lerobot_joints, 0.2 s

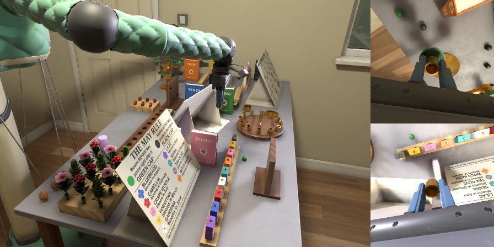R joints 71 70 -87 94 -98 75 -115, 748 -572 297, 0 0 -100, -65 -76 0, 27. L joints 61 35 -65 46 68 -78 -163, 979 500 169, 0 0 -100, 17 -98 0, 26. Torso joints 937. Base. Camera 208 -1458 750, 36 81 -47, 92 -40 0
{"right_j1.pos": 71.4, "right_j2.pos": 70.0, "right_j3.pos": -86.9, "right_j4.pos": 93.8, "right_j5.pos": -97.7, "right_j6.pos": 75.5, "right_j7.pos": -115.0, "right_grip.pos": 24, "left_j1.pos": 60.9, "left_j2.pos": 35.4, "left_j3.pos": -64.7, "left_j4.pos": 45.8, "left_j5.pos": 67.8, "left_j6.pos": -78.4, "left_j7.pos": -162.6, "left_grip.pos": 23, "t1.pos": 936.6, "forward.pos": 0.0, "left.pos": 0.0, "turn_left.pos": 0.0}

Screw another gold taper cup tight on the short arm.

{"right_j1.pos": 71.5, "right_j2.pos": 70.0, "right_j3.pos": -86.9, "right_j4.pos": 93.8, "right_j5.pos": -97.7, "right_j6.pos": 75.5, "right_j7.pos": -115.0, "right_grip.pos": 15, "left_j1.pos": 60.3, "left_j2.pos": 35.1, "left_j3.pos": -63.0, "left_j4.pos": 45.9, "left_j5.pos": 66.5, "left_j6.pos": -79.1, "left_j7.pos": -145.5, "left_grip.pos": 36, "t1.pos": 936.6, "forward.pos": 0.0, "left.pos": 0.0, "turn_left.pos": 0.0}
